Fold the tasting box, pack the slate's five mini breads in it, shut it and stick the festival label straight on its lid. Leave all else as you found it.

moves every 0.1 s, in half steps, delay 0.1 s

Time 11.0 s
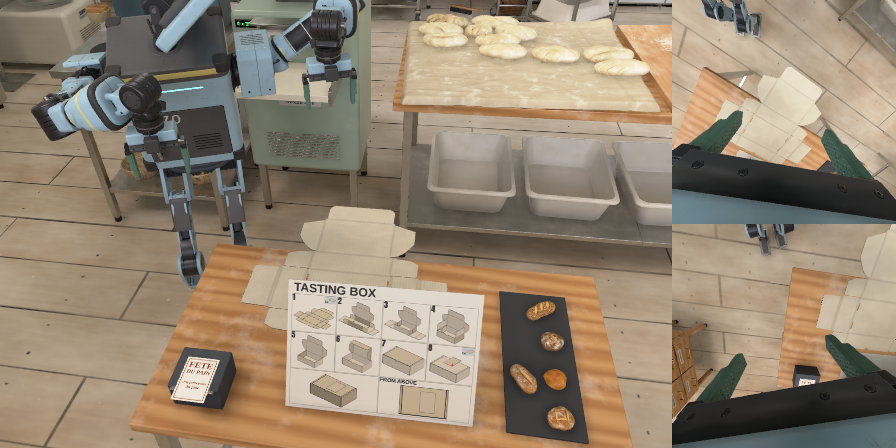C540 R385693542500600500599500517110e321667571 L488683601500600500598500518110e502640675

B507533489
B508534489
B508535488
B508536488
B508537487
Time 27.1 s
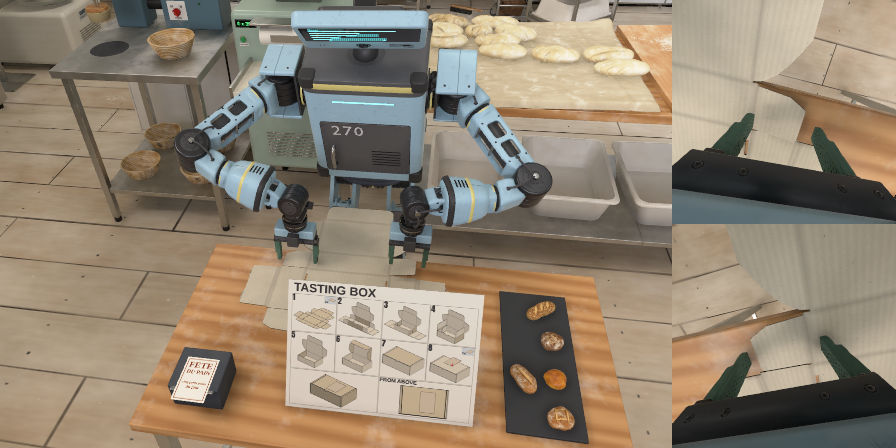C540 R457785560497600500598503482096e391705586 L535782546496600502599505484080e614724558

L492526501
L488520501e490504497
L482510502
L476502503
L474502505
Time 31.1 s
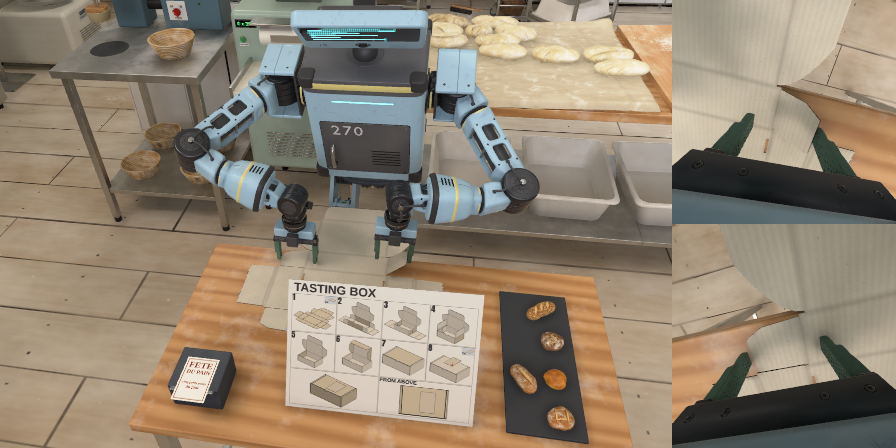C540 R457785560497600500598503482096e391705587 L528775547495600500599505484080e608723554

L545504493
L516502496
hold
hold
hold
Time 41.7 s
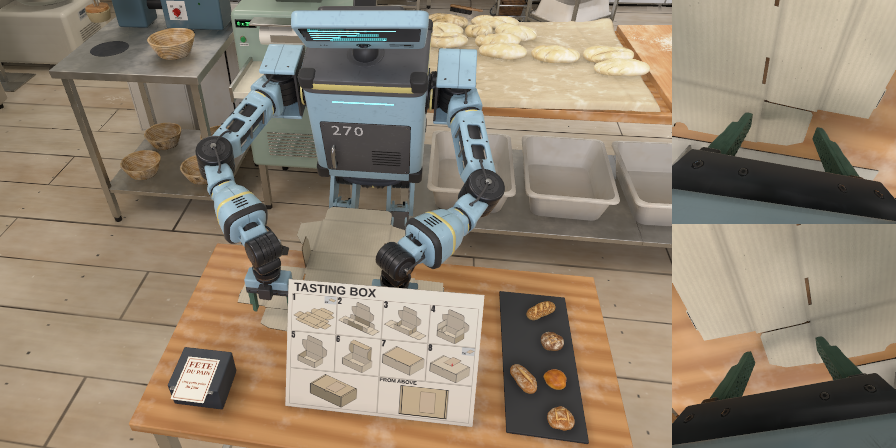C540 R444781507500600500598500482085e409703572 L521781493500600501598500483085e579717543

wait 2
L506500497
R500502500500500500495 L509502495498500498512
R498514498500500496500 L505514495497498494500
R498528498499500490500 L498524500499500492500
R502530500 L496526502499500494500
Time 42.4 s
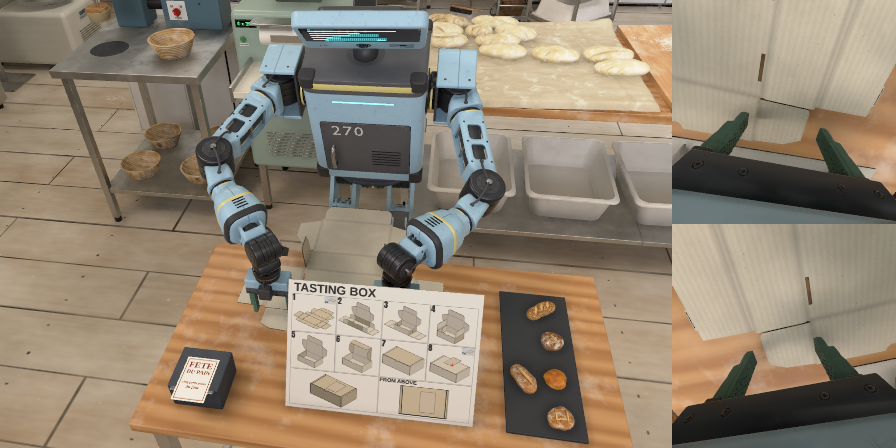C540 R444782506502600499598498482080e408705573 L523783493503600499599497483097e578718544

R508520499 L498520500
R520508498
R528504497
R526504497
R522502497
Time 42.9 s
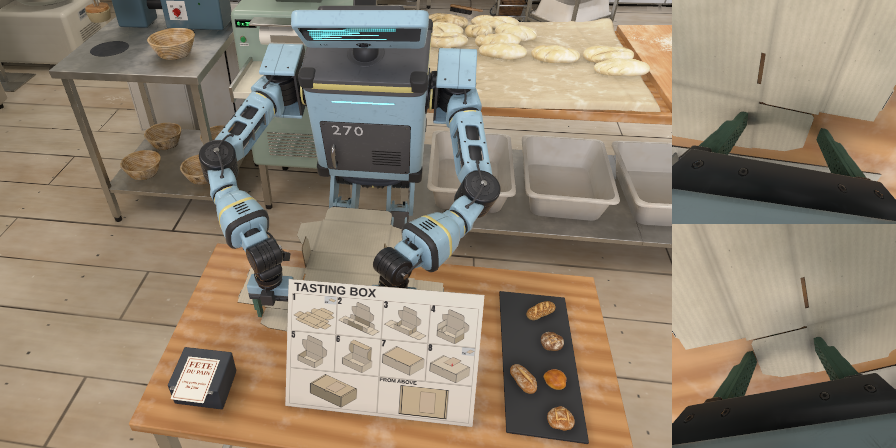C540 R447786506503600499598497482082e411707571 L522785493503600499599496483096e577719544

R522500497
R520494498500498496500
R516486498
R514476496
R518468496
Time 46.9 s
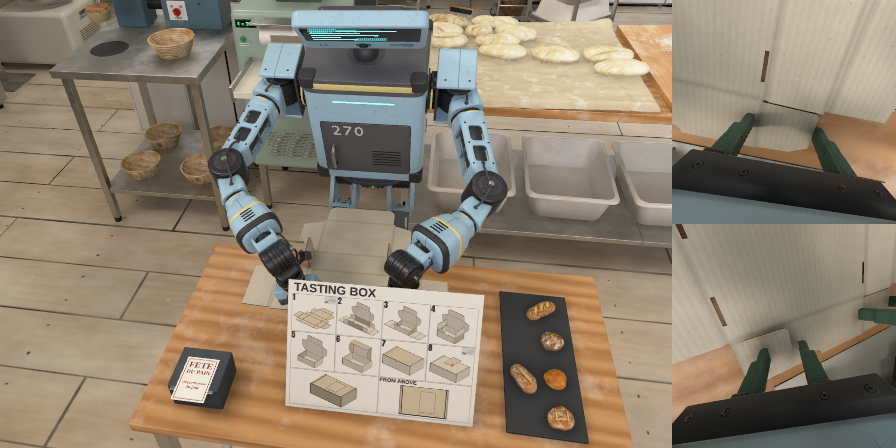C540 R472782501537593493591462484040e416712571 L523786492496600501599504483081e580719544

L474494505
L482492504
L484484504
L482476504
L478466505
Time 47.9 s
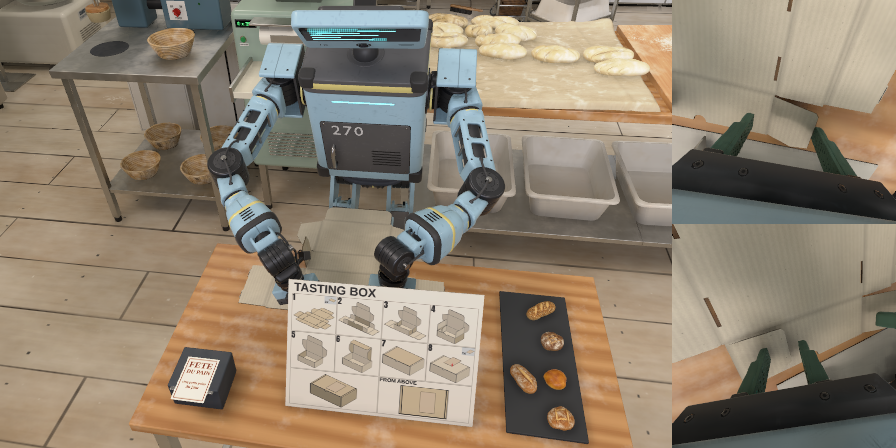C540 R472781501537593493591462483040e416712571 L519775493497600501598503483080e581715543

L547508490
hold
L500500500
R502508502
L502506500
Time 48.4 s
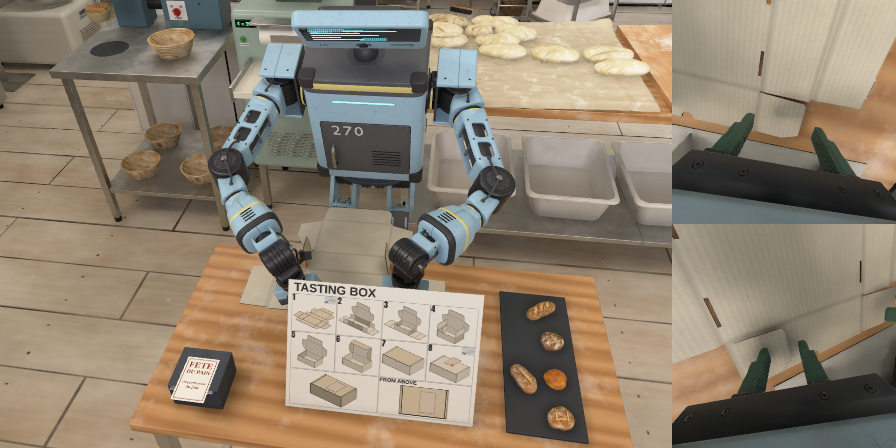C540 R473781501538592493591461484039e416712570 L526776492495600501598505483080e586715543

L499534506500498500500
L493560511500496500500
L479548513
L466514506
L468486504
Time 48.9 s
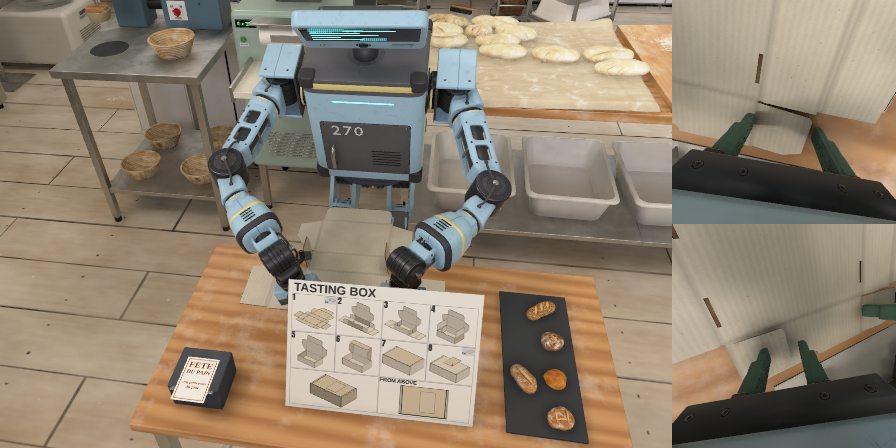C540 R473781501538592493591462484040e416712570 L523785494495600501599505485080e582719545

L472470505
L467460508
L457456507500500502494
L447458508501500506500
L441464509503502510484
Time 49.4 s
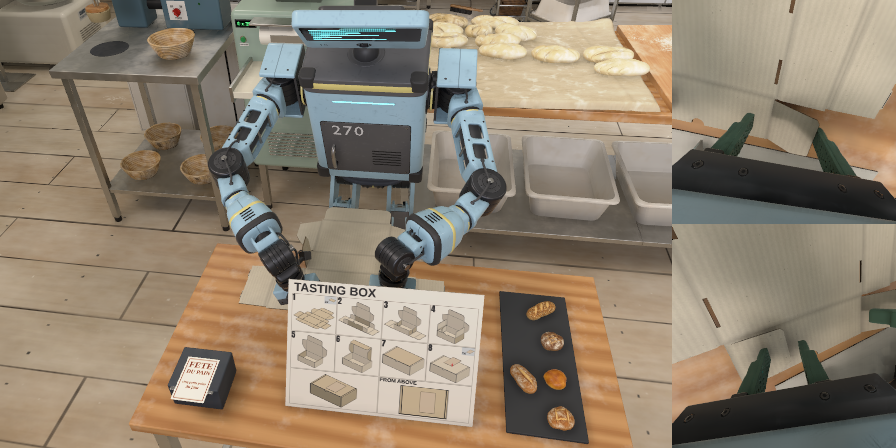C540 R472781501537593493591462484040e416712571 L516775495497600500599503485076e578715543

L448476506504500516500
L452488504503500522484e494500499
L460506505503500528500
L466518504504500530494
L472530503505500528500
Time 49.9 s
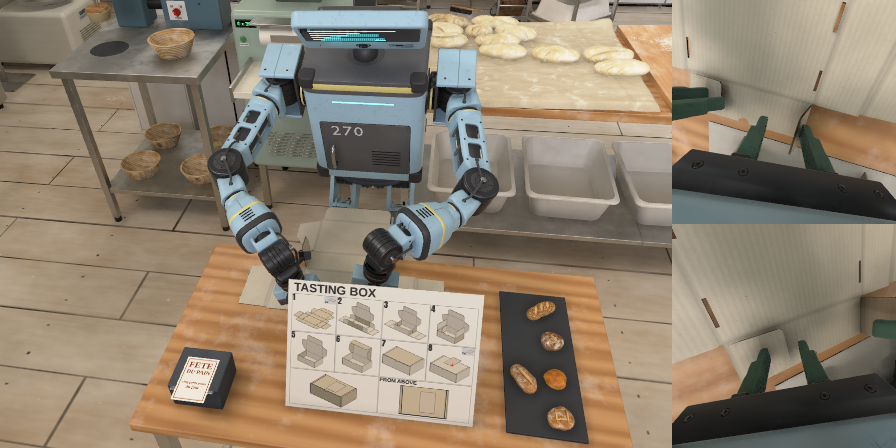C540 R472781501538592493591462484040e416712570 L503772497478598503596522485040e576718543

L472536503505500526500
L478540503502500520500
L486538502501500512500
L492524501
L498506500500500502505
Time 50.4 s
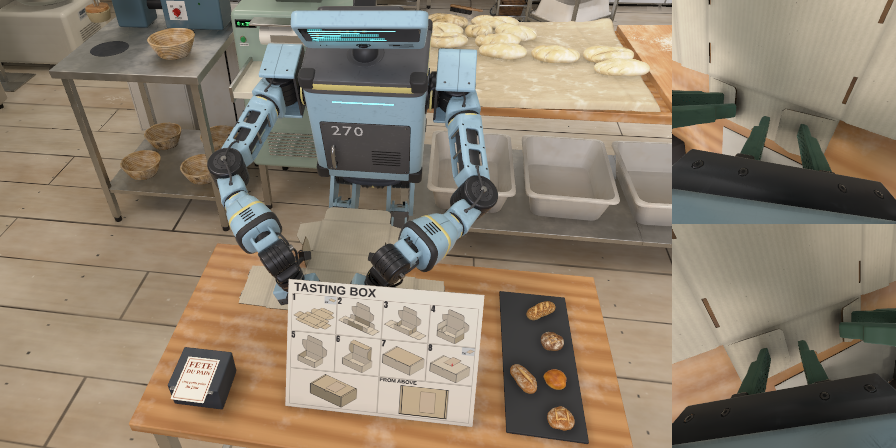C540 R472781501538592493591462484040e416712570 L498781498462592506591539486040e576724546

L500480504500500498500
L505460511499500490500
L526452533494500483500
L551460558491498475500
R502500502500498504500 L566472577486496471500e573484503
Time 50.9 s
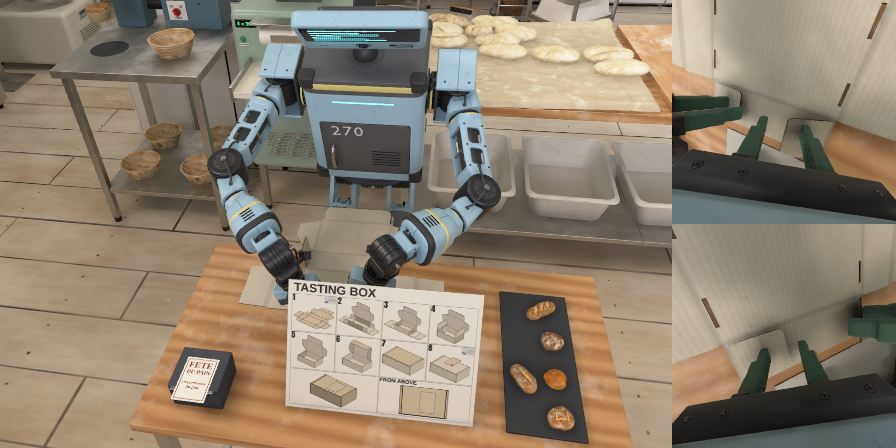C540 R472781501538592493591462484040e416712570 L501773503470595503594530485045e583721545

R496486498503498510500 L565486589481498472500e569488508
R489472495504496516500 L560498600479498472500e560496511
R475466493503498524500 L552504613475498477500e544506515
R465468492504500530492 L542506616470498481489e530514517
R453474494506500532500 L531512607465498492500e522524519
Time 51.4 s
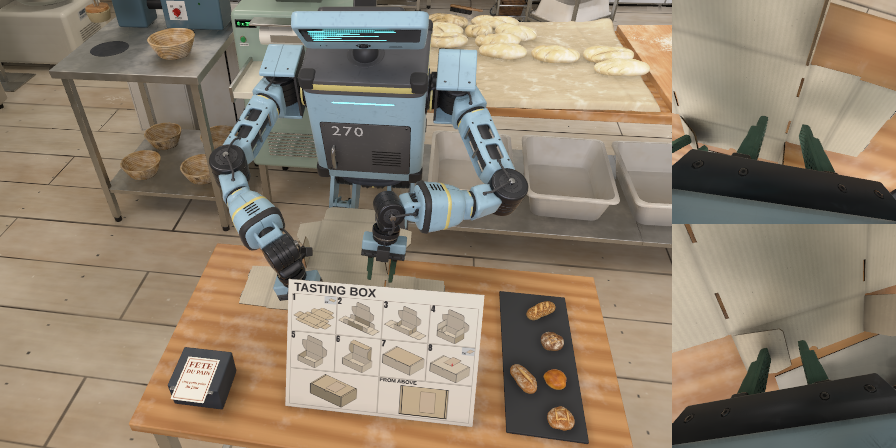C540 R469776500524597496596476485040e419705567 L517771529493598482599504484044e598721549

R447486494506500532484 L523516592462500501484
R445494497505500528500 L518522578462500505500
R452496500504500520500 L514522563468500506500
R470498500501500510500 L506514536482500504500
L501504510494500501500
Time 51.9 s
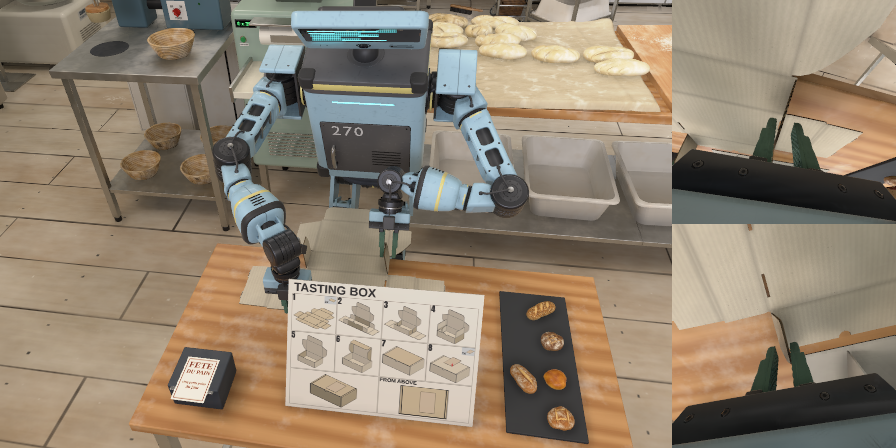C540 R456772499501600500599499484018e421700566 L522775551492587452599500484022e600730554

R500502500 L500502500
hold
hold
R500500500500500500494 L500500500500500500494
hold
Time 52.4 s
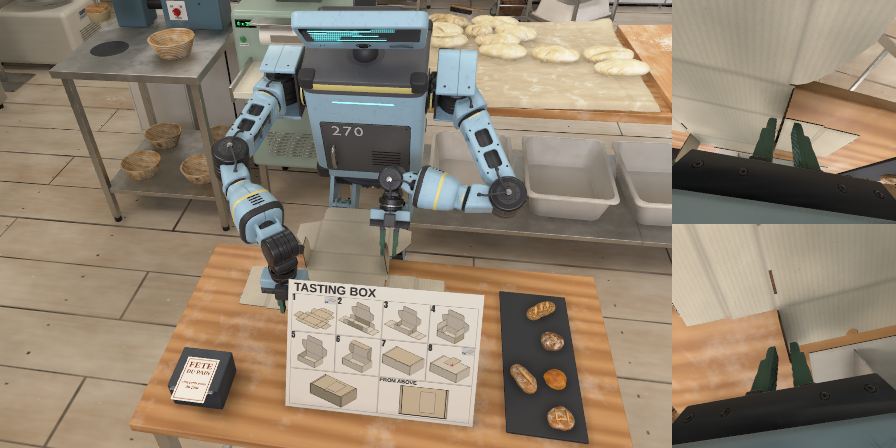C540 R455772499500600500599500484018e420700566 L522775551492587451599500485022e600730554

R500500500500500500494
R500502500500500500496 L500502500500500500494
hold
R500500500500500500497 L500500500500500500497
hold
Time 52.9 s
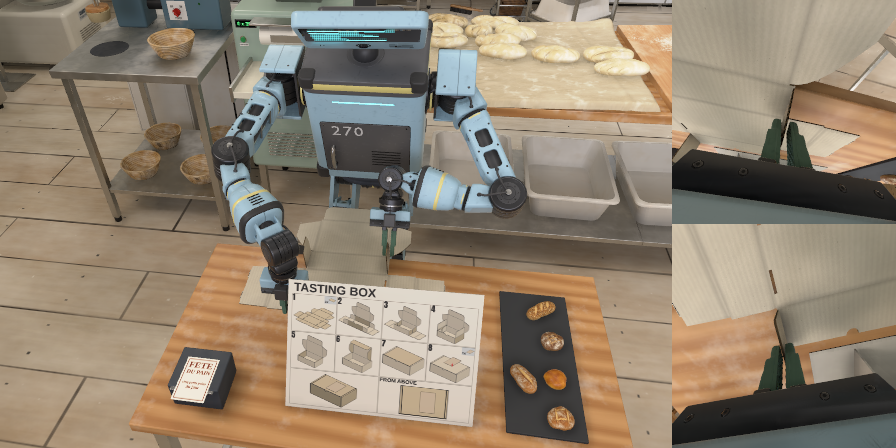C540 R455773499500600500599500484003e421700566 L522775551492587451599500485004e600730555

L500500500500500500497
hold
hold
R502500502
R503496510502500500500
R507488521504498500500 L498500500500500500504
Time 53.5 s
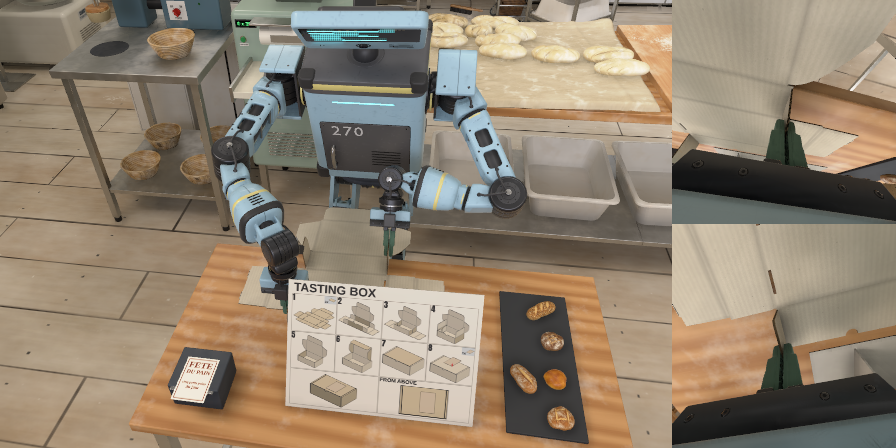C540 R455772499500600499599500484002e420700566 L522775551493587451599500485002e600730554

R511482539508498497500
R515480557512498497500
R517488571515498494500 L497498488504498503500
R519500576519496494500 L496496480510496503500
R521516576521496491504 L494496468520496500500e505478487
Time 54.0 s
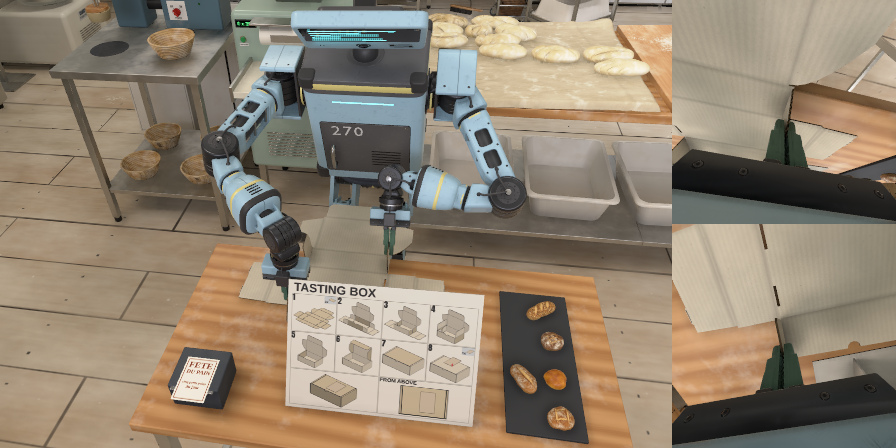C540 R456768510499600504598502483004e411697569 L523775551494589455599499483003e600729554

R523530574521496491500 L491494459528496499500e502472484
R522544566523494493500 L490496451536494498504
R521558554521494493504 L489498445540494499500
R513560539519496494500 L489504445544496497500
R507552527518496496500 L490514447546496496500
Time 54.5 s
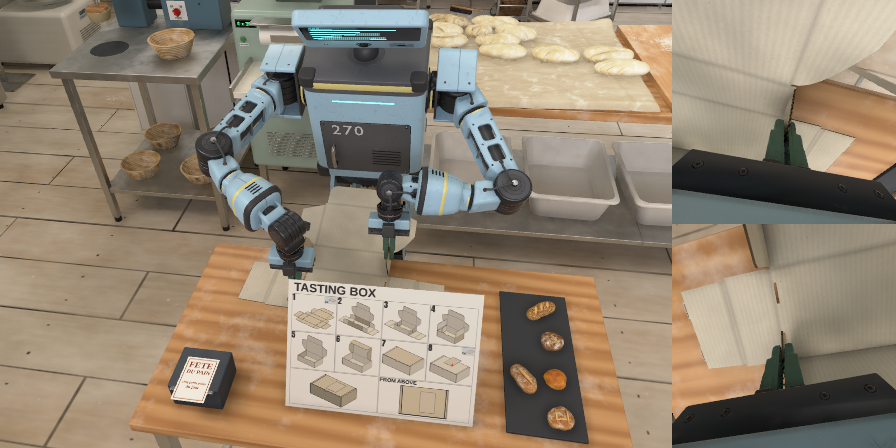C540 R460775525503599517599500483005e409702572 L522772543499599487599499484003e599722549

R506536517514494498500 L488524451546496496500
R507520509510496499504 L490536453544494495500
L491548459542494495500
L494554468537496493500
L496554482534496494500
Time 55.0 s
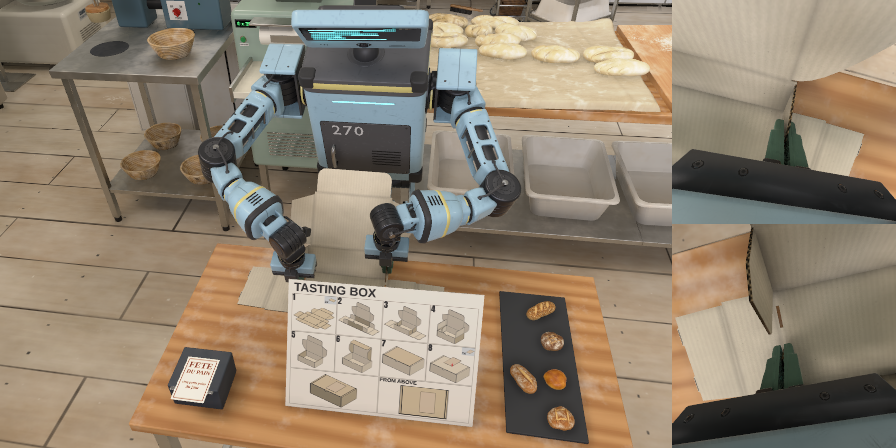C540 R460780528504597523599500483003e410705571 L520775531505595530599500484003e586721546

L497550492530498496500
R502506500502496500504 L498542498526498497500
L500534502524498495500
L501528506516498496500
L501522506506500499500
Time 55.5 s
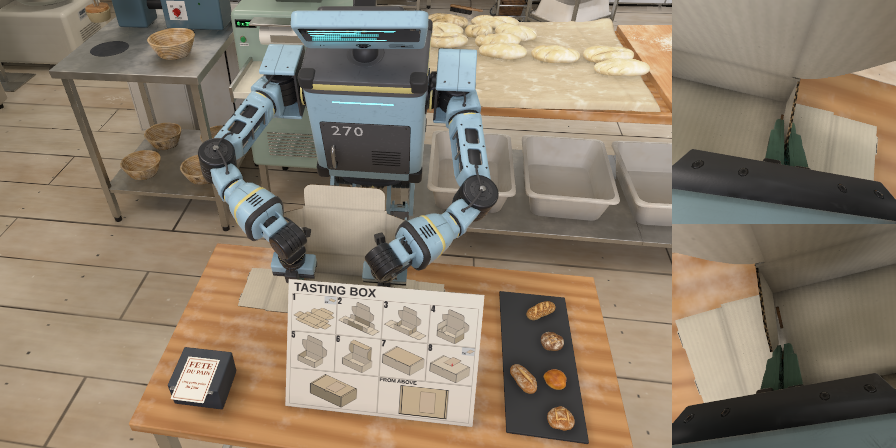C540 R460780528504597523599500485002e410705571 L519781528508584554599500485003e574723546

hold
hold
R500504502504500500515
R500496500504500500524
R498464486
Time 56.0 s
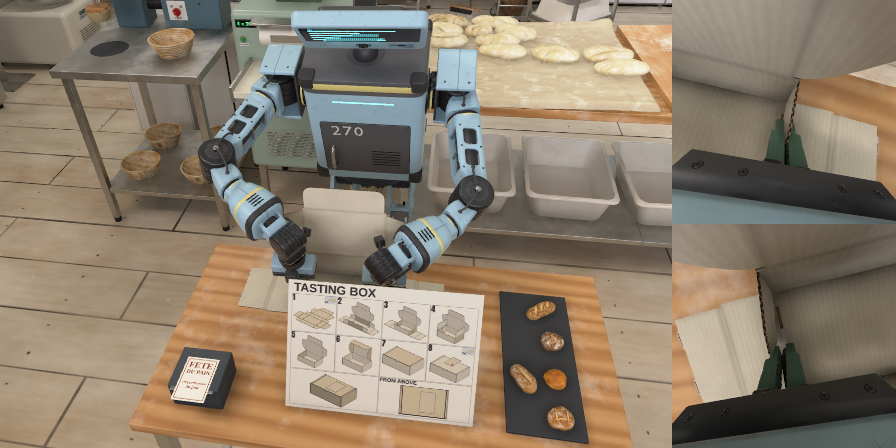C540 R460780528504597524599500484022e410705571 L519781528508583555599500485002e574723546

R495426472502500500513
R492414481502500500500
R486426498504500500510e486456502
R475450509504500498500
R458474517500500496525
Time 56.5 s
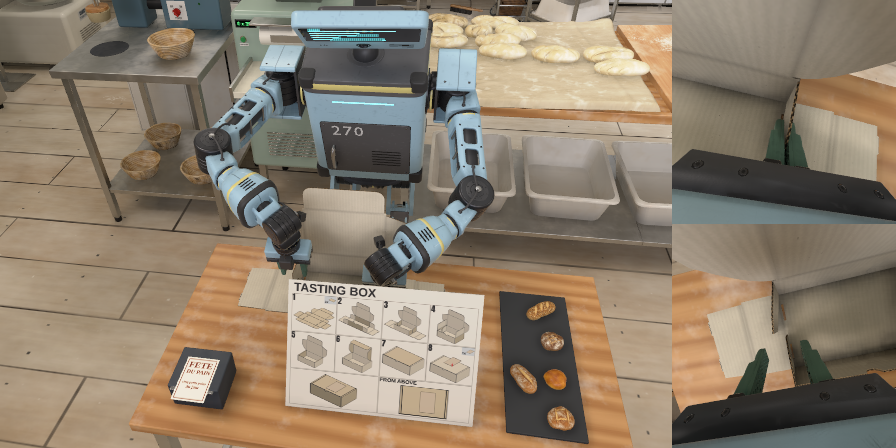C540 R457761525505597525599499484045e407695571 L519781528508583555599500485002e574723546

R421500528483502494500
R389518533469502494533
R394538541461502493500
R422550538461502493516
R457554525473502493500
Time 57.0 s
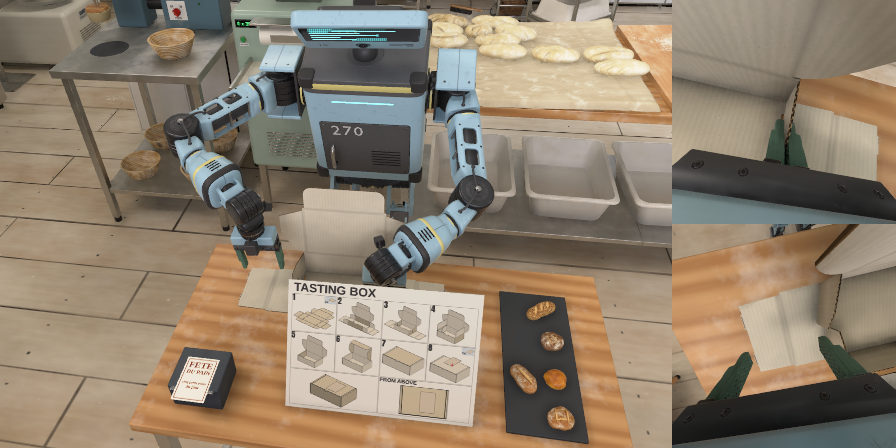C540 R433767534511599499598489484100e382696595 L519781528508583555599500485002e574723546

R483552512487502495500
R497534504
hold
hold
hold
R498520498500500498500 L501520508502498502500
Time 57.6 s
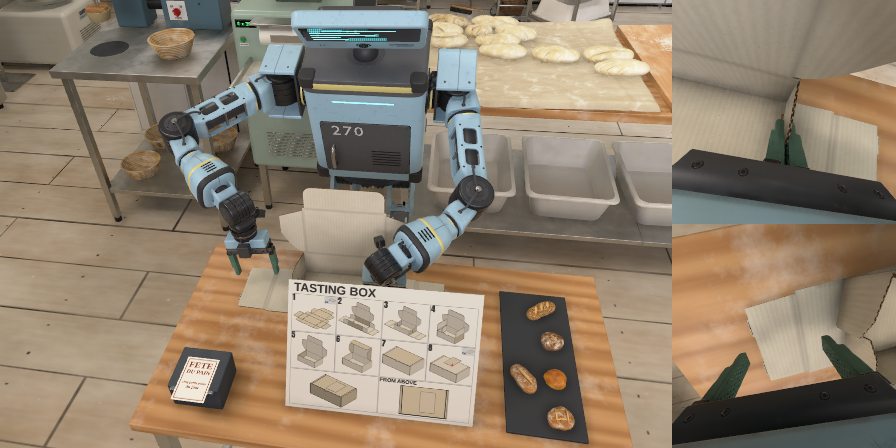C540 R431774536513599493598486484100e379699600 L519781528508583555599500485002e574723546

R496538498500500496500 L501520508503498506500
R498540498 L503520508503500508500
R504530498e505506493 L503520508503500510500
R510520497
R515508494 L501520508
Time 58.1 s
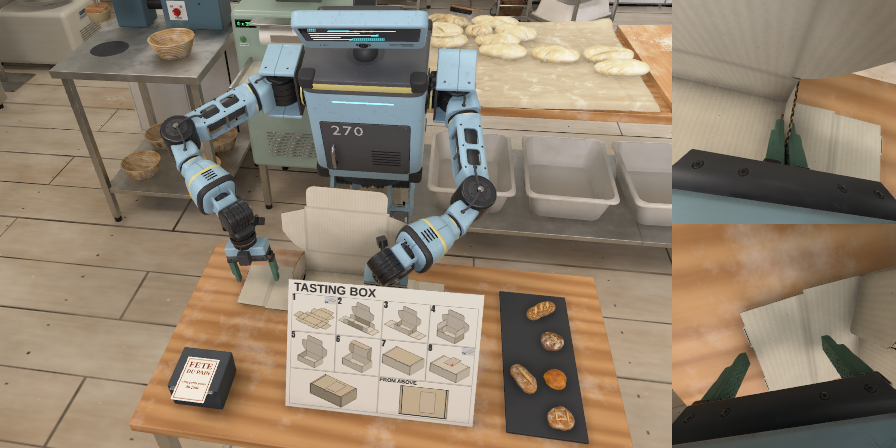C540 R431782536515599493598484484100e381702598 L520781528504583556599505485002e576724546

R516500496
R516490498502500500480
R516476498506498499500 L501520508502498500500
R518466496512498497462 L501520508502498498500
R532462496523496493500 L497520508502500496500
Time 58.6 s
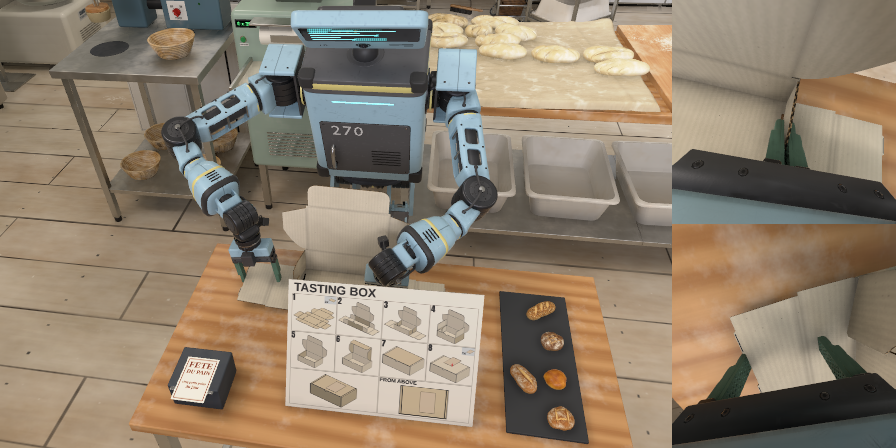C540 R433779536513599496598486484077e382701596 L520781528506583555599503485003e576723546

R538466497533494492477 L495520507502498498500
R542474497534494494500 L495520507502498498500
R534476496530496498490 L495520507
R502470498515498506500
R468468502498500514483
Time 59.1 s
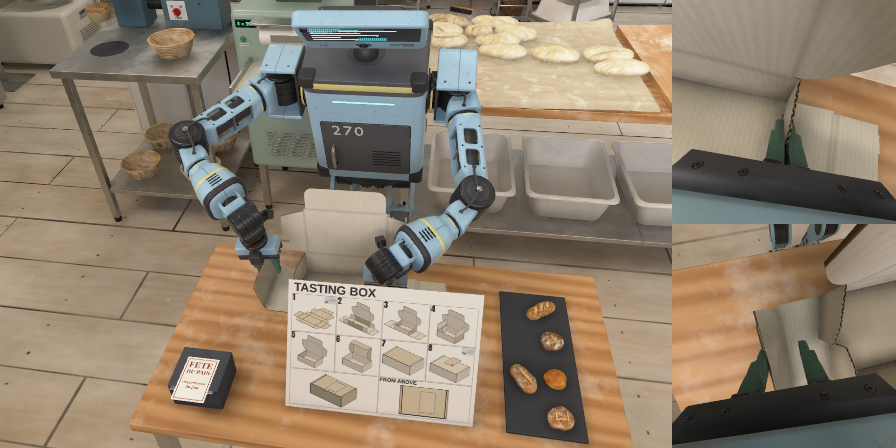C540 R441770535515597522598488484037e390698585 L520781528509583555599500485002e575723546

R434476506480502517500
R418490508468502516477
R417510510467502512500
R427528511472500505500e456498568
R448538506484500500500
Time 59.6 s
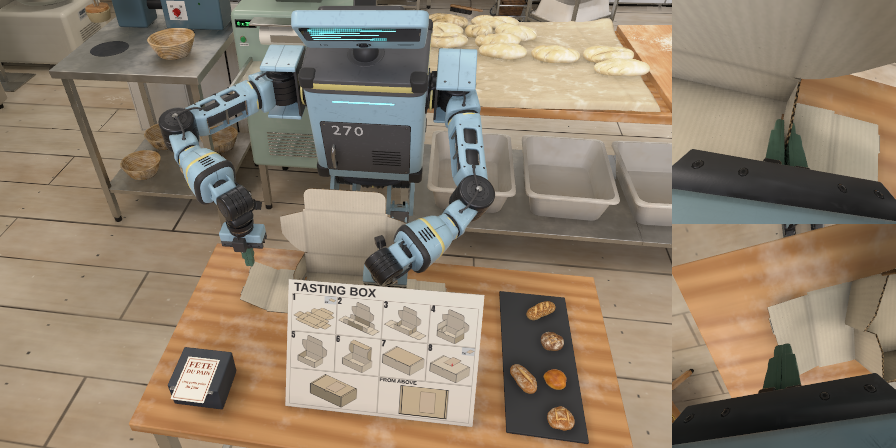C540 R423768538502600499599498484000e378695601 L520781528509583555599500485002e575723546

R470534504494500499500
R488522501
R496508498
hold
hold
